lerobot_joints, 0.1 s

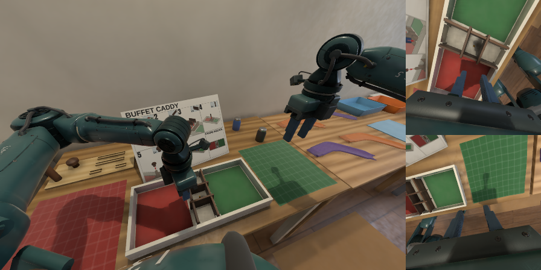R joints 104 40 -85 93 -78 103 -155, 476 -187 263, 0 0 -100, 50 -87 0, 45. L joints 86 41 -86 131 88 -93 39, 316 116 131, 1 -1 -100, -78 -63 0, 32. Torso joints 344. Base. Camera 114 17 505, 78 16 -61, 20 -98 0
{"right_j1.pos": 103.6, "right_j2.pos": 40.3, "right_j3.pos": -85.0, "right_j4.pos": 93.2, "right_j5.pos": -78.4, "right_j6.pos": 102.9, "right_j7.pos": -155.4, "right_grip.pos": 41, "left_j1.pos": 86.0, "left_j2.pos": 41.1, "left_j3.pos": -85.8, "left_j4.pos": 131.4, "left_j5.pos": 88.5, "left_j6.pos": -92.7, "left_j7.pos": 39.2, "left_grip.pos": 29, "t1.pos": 343.8, "forward.pos": 0.0, "left.pos": 0.0, "turn_left.pos": 0.0}

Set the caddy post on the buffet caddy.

{"right_j1.pos": 103.6, "right_j2.pos": 40.3, "right_j3.pos": -85.0, "right_j4.pos": 93.2, "right_j5.pos": -78.4, "right_j6.pos": 103.0, "right_j7.pos": -155.4, "right_grip.pos": 41, "left_j1.pos": 85.5, "left_j2.pos": 51.1, "left_j3.pos": -84.8, "left_j4.pos": 137.5, "left_j5.pos": 89.4, "left_j6.pos": -93.2, "left_j7.pos": 42.8, "left_grip.pos": 34, "t1.pos": 343.8, "forward.pos": 0.0, "left.pos": 0.0, "turn_left.pos": 0.0}
